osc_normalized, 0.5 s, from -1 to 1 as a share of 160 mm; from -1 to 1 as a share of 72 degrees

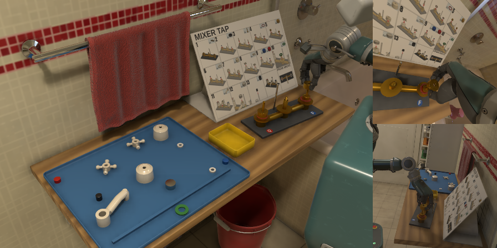R 347 -640 109, 0 0 -100, 71 -71 0, 27, tips 15 26 124, 24 67 125, 7 69 125, -11 43 56, -22 42 51. Base. Camera 49 486 698, 48 -67 -57, -81 -58 1

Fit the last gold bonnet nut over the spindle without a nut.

[-0.002, -0.002, -0.044, 0.000, 0.000, 0.000, 0.73, 0.000, 0.000, 0.000, 0.000, 0.000, 0.000, 0.000, 0.000, 0.000, 0.000, 0.000, 0.000, 0.000, 0.000, 0.000, 0.000, 0.000, 0.000]
